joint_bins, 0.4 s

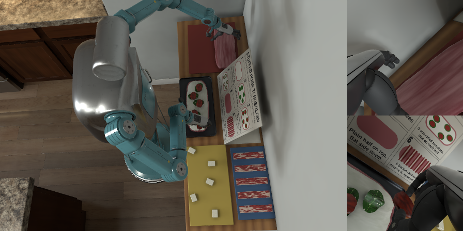R joints 40 30 -83 119 4 -98 97, 354 -107 932, 0 0 -100, 96 -27 0, 17, tips 17 24 107, 18 68 107, 6 45 63. L joints 78 48 -117 59 93 -17 12, 578 408 931, 0 0 -100, -100 10 0, 96, tips 15 32 111, 21 -125 112, 4 -125 113. Torso joints 452. Base. Camera 288 -636 2367, -4 39 -92, 99 -11 -9

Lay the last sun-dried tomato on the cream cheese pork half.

133 113 114 102 125 158 113 6 128 128 128 128 128 128 128 128 128 129 128 128 129 127 128 129 255 128 128 128 128 128 128 128 128 128 128 128 128 128
